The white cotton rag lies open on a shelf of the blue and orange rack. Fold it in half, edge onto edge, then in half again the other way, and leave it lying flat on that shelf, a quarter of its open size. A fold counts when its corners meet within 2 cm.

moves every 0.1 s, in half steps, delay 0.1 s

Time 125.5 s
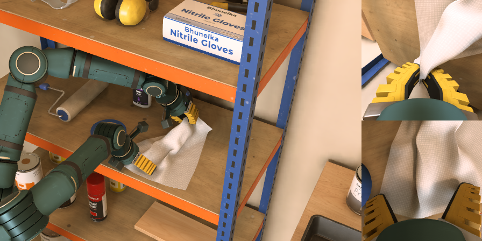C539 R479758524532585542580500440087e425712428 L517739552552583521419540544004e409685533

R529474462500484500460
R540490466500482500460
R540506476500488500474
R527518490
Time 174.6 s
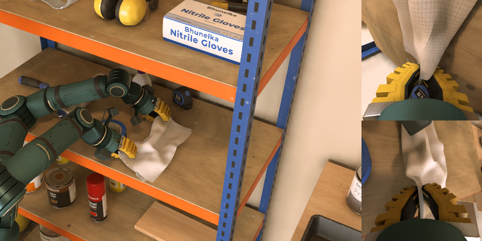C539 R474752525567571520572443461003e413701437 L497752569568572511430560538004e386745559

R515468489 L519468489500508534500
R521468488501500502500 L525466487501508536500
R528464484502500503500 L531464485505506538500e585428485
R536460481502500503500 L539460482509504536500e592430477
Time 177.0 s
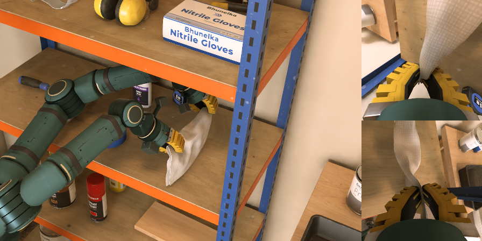C539 R507728507564573522574447460003e420712436 L531728551558581508424550542004e426723549

Le477446489
Le477438485
Le479440481
Le484440477
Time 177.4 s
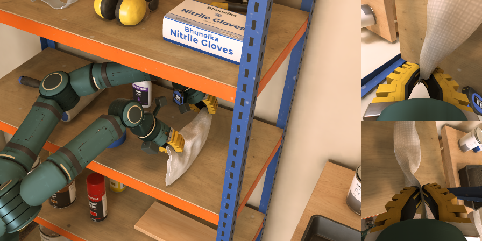C539 R507728507564573522574447460003e420712436 L531729551558581508424550542004e422711546

Le488442474
Le491450474
hold
R500500500 L498500501
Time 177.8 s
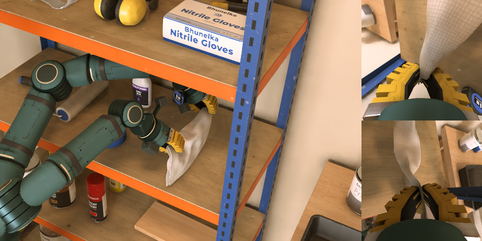C539 R507728507564573522574447459003e420712436 L531728551558581508424550542004e420702542

hold
hold
hold
hold
R497508502499500498500 L497510502499498498500
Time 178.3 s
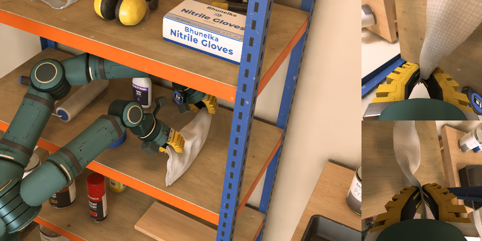C539 R507728507564573522574447460003e420712436 L531728551558581508424550542004e419702542

R489518505 L491520504500498497500
R481526511498500497500 L480528510499498496500
R472526516499500496500 L469526515499500496500
R459524522498500494500 L456524522
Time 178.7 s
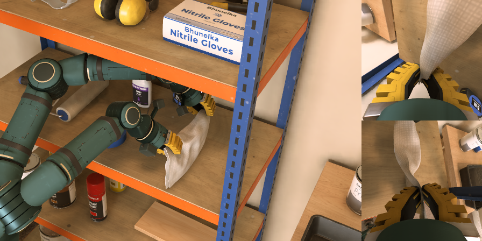C539 R505732509566572521573445460003e420708432 L529733553560580508425552540004e414702544

R449522525 L450520526
R442526530 L445526530
R442530532 L444532531497502502500
R444538531 L445538530495502504500
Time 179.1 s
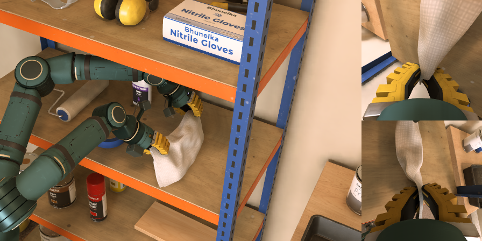C539 R494737514567571521572443460003e418704432 L518738558560579508425553541004e403703547

R445544530 L447544529496504505500e455530520
R450546526 L450548529499502506500e458554531
R452546525 L454548528500502507500e465580537
R458544523 L459544525497502507500e471586536
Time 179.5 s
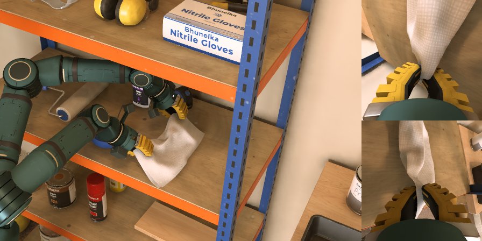C539 R484746520567571521572443460003e416702434 L507746564558581505424551541004e395713553

R462540520 L465538520497502507500e479574525
R473528514 L475530516500502507500e486550515
R480522510 L481524511e491532509
R491512504 L492510506e498514504
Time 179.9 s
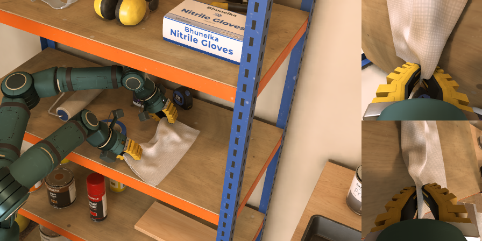C539 R477753524567571521572443460003e414703436 L501754568554584504423548542004e391725556

R496506501 L497504502501500502500e498506501
L500500500e503502500
hold
hold
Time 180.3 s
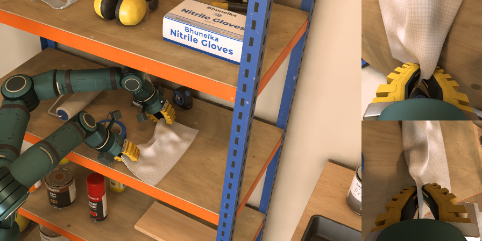C539 R476754524567571521572443460003e414703436 L500755569553585504422547542004e391726557

hold
R500500503499500498527 L498500501500500500526
hold
R497500502 L497500502
R497500500 Le500510503
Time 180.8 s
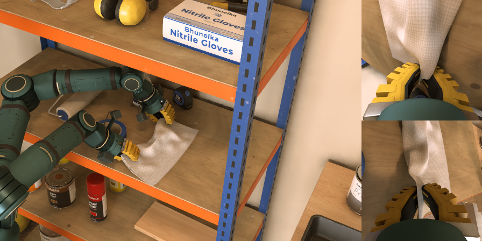C539 R476754525568571521572443461003e414703437 L500755569553585504422547542014e391726557

R497500502 L498500501
R497500502 L497500502
R484500502 L492496506502500503500e498504501
R472494496 L484490509505500506500e500500500
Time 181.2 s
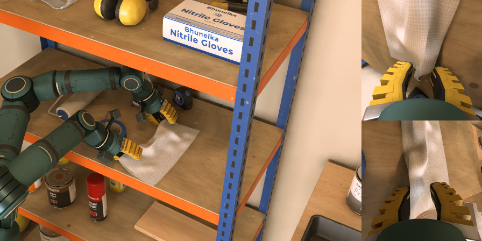C539 R475754525568571521572443461031e413702437 L499755570553585505422546543033e390727557

R459480481501500504500 L477478512508500514500e505486496
R456468463504500509514 L472468513511502522514e510470493
R466466450514498509500 L480462500511514522500e517468493
R482474444522494506500 L488466487507526520500
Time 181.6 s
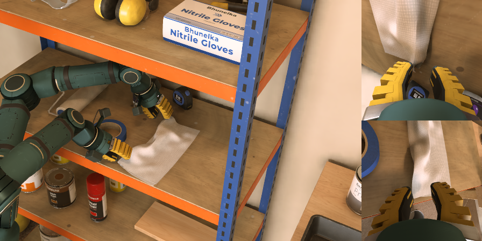C539 R466748519565572524574447459033e412693428 L494748571542590509419533548036e392723556

R496480444526494506500 L493474480504532519500
R501482447528494504500 L495480479503534518500
R508488450528494504500 L495488479503534518500
R516494451531492505500 L495494479503534518500
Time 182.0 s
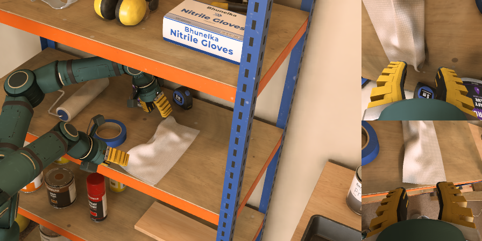C539 R466745509562568539577456454049e413686415 L493744568533594503428523565049e395720555

R525498457534492505500 L495498479503534518500e523498498
R529502459534492505500 L495500479503534518500
R531504460532492504500 L493502480503534518500
R532504459535490504500 L494500477503534518500
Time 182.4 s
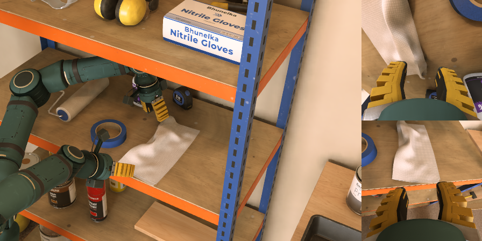C539 R471745500557559557581470449049e415684400 L491744564521598498443514581049e400719554

R532504459535490504500 L494500477503534518500
R532504459535490504500 L494500477503536518500
R532504462535492504500 L494500477503536518500
R533504464535492504500 L494500477505534516500e522498496
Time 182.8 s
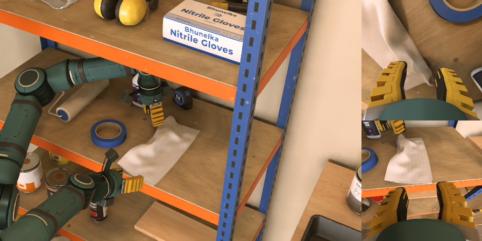C539 R477746492552545573585485449049e424693383 L490744559508600497464506593049e404717553

R533504464535492504500 L494502477505532516500
R532502462534492503500 L494502477503534518500
R521500475523494501500 L495502479503534518500e519480489
L493502480503534518500e515468484
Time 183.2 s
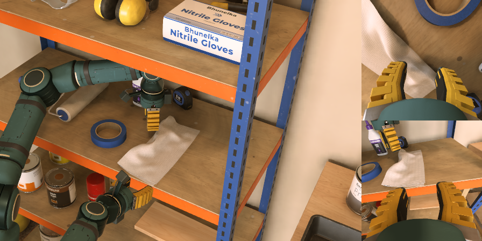C539 R483746484547528584588499452049e433715366 L489744554496600499488500599049e408716552

L493504483503534518500e513462481
L494506485503536518500e515462479
L497506485503536518500e516462478
L495508486503534518500e516466478
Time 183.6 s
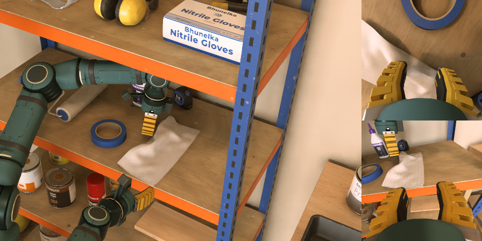C539 R484746484546526585588499452049e434719363 L487745550482598505516498599049e412707547

L496508488503534518500e515466477
L496510488505534516500e515468477
L498508487505534516500e517468475
L495508489503530515500e514472478
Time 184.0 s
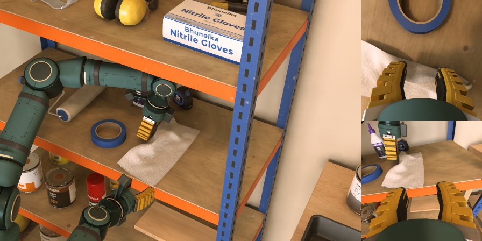C539 R484746484546526585588499452049e434719364 L487747548474596512537498593049e415702544

L497504492500520510500e509482486
hold
hold
hold
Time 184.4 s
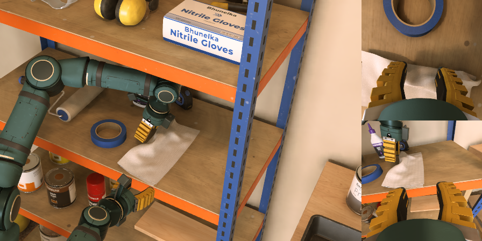C539 R484746484546526585588499452049e434719363 L486748547470594516548501588049e417698541

R497504517 L497492492496514498460e491478487
R496508535 L495484484492530496460e480468482
R491508546 L494484477490538493460
R493508545 L494492477490538493462
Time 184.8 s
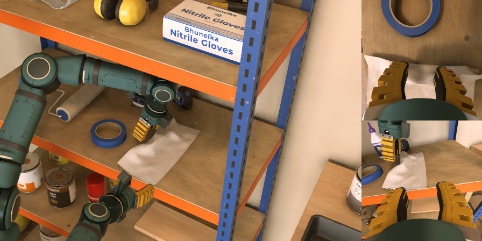C539 R483747489546526585588499453049e436721368 L485746544475595516562503579023e413694539

R494508546 L495496479490540493500
R493508545 L496496478488540494500
R493508545501500502500 L496496478488538494500
R495510544 L495498479489538495500e480528524
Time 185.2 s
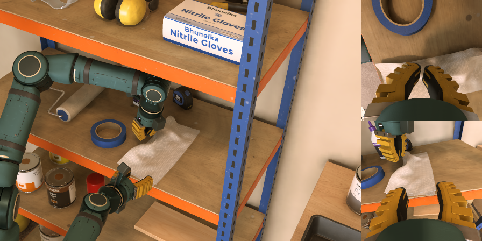C539 R482749499546526585588500453049e438723376 L484745540484598514581505558006e408694540

R496510542 L495504479489538495500e481538529
R495510541 L496510481488538494500e483536527
R497510537 L499512481488538494506
R499512533 L499512481490538493500
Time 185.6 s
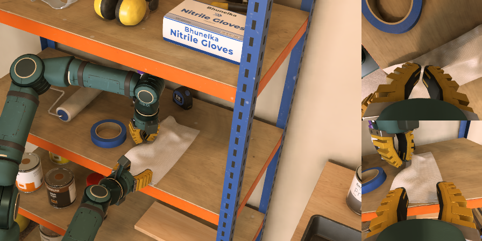C539 R481751506546526585588500453049e439725382 L483746536490599511593505537005e405700545

R502516526500502500500 L498510484490538493500
R502518523 L498510484488538494500
R505516521 L498514484489534495500
R506518518 L499524486492530496500
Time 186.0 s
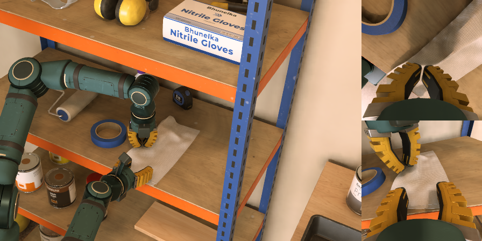C539 R481754511546526585588500452049e440728388 L483748533497600505599503511004e403705548

R505520511 L501538492494524495500
R502520503 L499546496495518496500
R502512499 L502536499496510498500
L504522502
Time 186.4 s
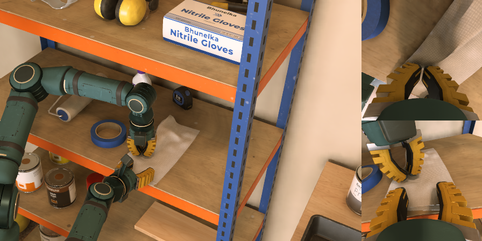C539 R482757514546526585588500452049e441732391 L483756531500600501600500495004e401711551

L511508512502500499500e510510503
L514502522504500499500e511508502
L517500530506500501500
L519500536506500501500
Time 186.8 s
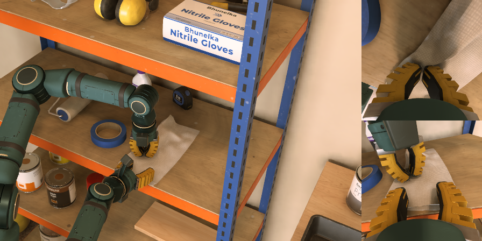C539 R482757513546526585588500452049e441733391 L486757535500600502600500494004e403714552

R500504500 L522500541504500499500
L524498547504500499500
L526500550504500499500
L528500549507500500500
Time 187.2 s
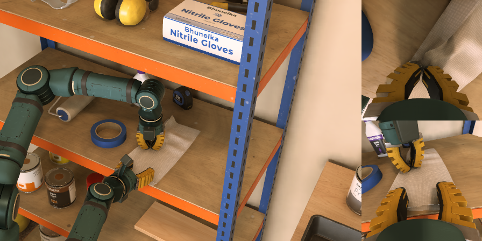C539 R482757514546526585588500452049e441733391 L490757542500600505600500494004e406714552

L528500552
L530498552506500498500
L530500555506500498500
L530500555507500500500
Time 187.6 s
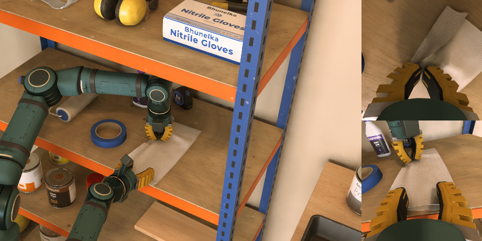C539 R482757513547526585588500452049e441733391 L497757555501600509600500494004e412715551

L530498555
L531498556506500498500
L529500553506500498500
L528500552507500500500
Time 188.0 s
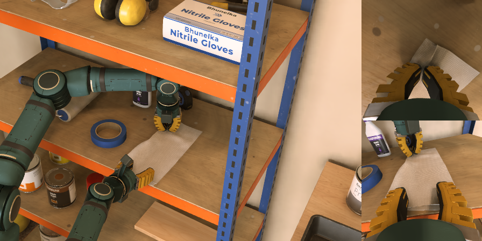C539 R482757514546526585588500452049e441733391 L502757564501599512600500494004e417716550

L526500546
L521500539504500499500e528514494
L516490528504500499500e521510495
R500502500500500500505 L510478517504498499540
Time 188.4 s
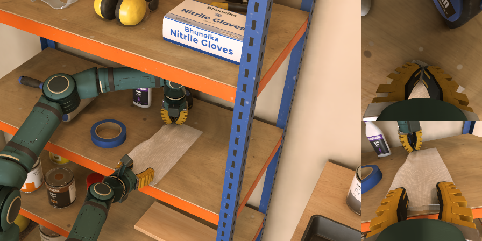C539 R482757514547526585588500452049e441733391 L507756574501599515600500494004e425718548

R500494500 L504458502503484500540
R499484496500500500497 L495446489504470502540
R496472478 L486452478507462503540
R492468459500500500492 L479468471508462504540
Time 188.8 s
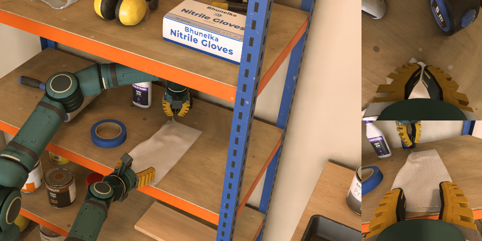C539 R482755512546526585588500452055e440730389 L506747573497598518599501511018e427713545

R494478467 L483488480505476504528
hold
hold
hold
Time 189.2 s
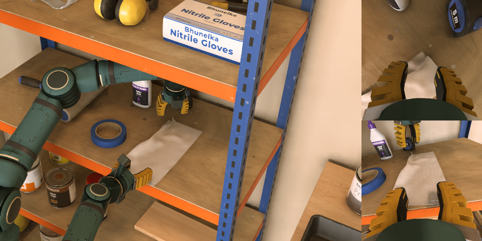C539 R481752508547526585588500452049e440727385 L504746570494598520598502522049e425710544

hold
hold
R500500500
hold
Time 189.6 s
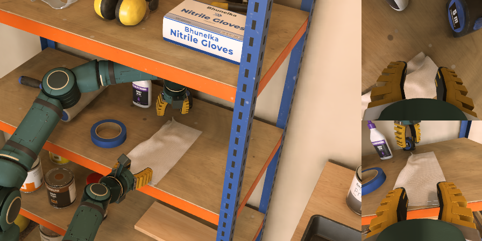C539 R481752508547526585588500452049e440727385 L504745570494598520598502522049e425710544

hold
R502494476 L494500485501486502500
R506490454 L488502469504472502500
R509486437 L482500459507464503500e489470488
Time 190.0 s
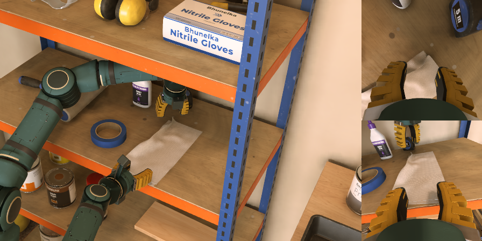C539 R482751503547526585588500452049e439726380 L503746567491597520595502531049e425709544

R507488441 L481500460505464504500e492468486
R508486443498498501500 L481502464505464504500
R508488443 L483502463504464502500e497472485
R507486441 L482502461504464502500e498466480
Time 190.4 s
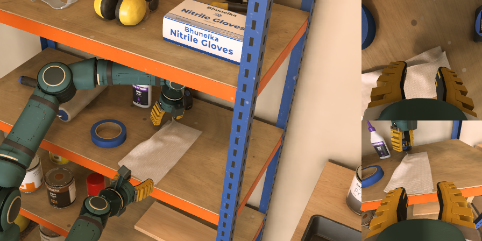C539 R483748492546526585588500452049e437723372 L500746560485596521586502552049e423704542

R507488445 L483500463505464504500e499468478
R504492465 L483502463505464504500
L482504461505464504500
L480512462505466504500
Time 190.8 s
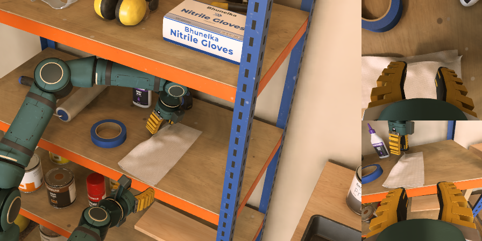C539 R483746483546526585588500453049e434719363 L496746551476595520567501574049e423696537

L479522464502468503500
L479532471502472503500
L480536482501480502500e493504507
L484536495501490502500e491510511
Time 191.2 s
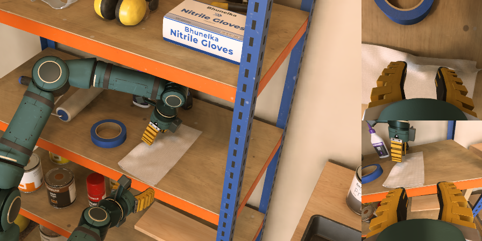C539 R484746483546526585588500453049e434719363 L491752545471594517551500586049e422695537

L487532502
L491526504
L494520502
L498512501
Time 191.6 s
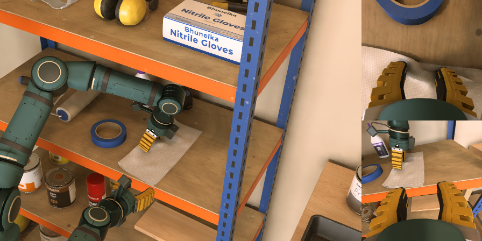C539 R484746483546526585588500453049e434719363 L489757546470594517550500587049e421696538

L501506502500504500500
L507502507500516500500
L514502512500528500500
L522502514500536500500
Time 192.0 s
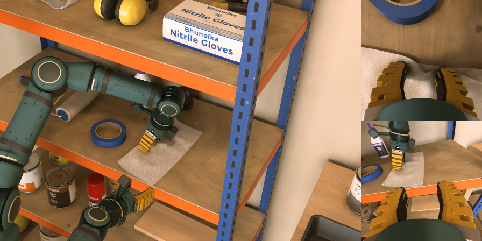C539 R483746483546526585588500453049e434719363 L490758547472594520558500581049e421697539

L526502508500540500500e506514505
L527502500500540500500e507514507
L528500494500540500500e510510503
L532502489500540500500e513508501
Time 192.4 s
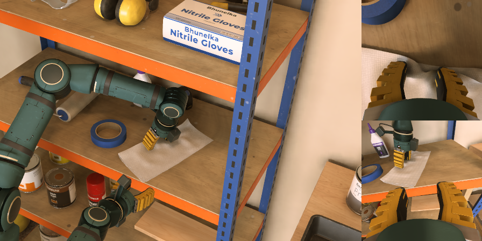C539 R483746484546526585588500453049e434719363 L496758547479594526579501562049e423700539

L532502487500540500500e512508499
L531500482499540498500e510506500
L529500479499540498500e509504499
L527500476502538499500e507504500
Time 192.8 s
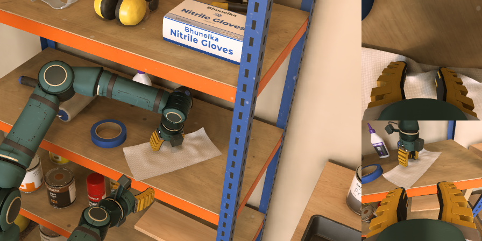C539 R484746483546526585588500453049e434719363 L502758544487594531593500537049e425701539

L524500475502538499500
L522502472500540500500
L517502473500540500500
L511500475500538500500
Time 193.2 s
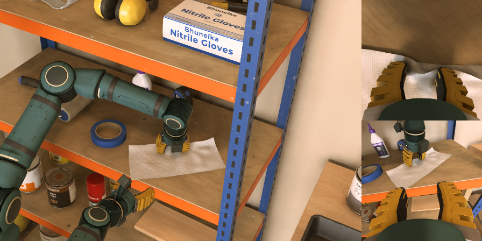C539 R483746483546526585588500453049e434719363 L506758538496594534599500510049e426701539

L507500475500540500500e489502505
L502500476500540500500e486504508
L502502476499540498500e484502509
L501500477499538498500e486502508
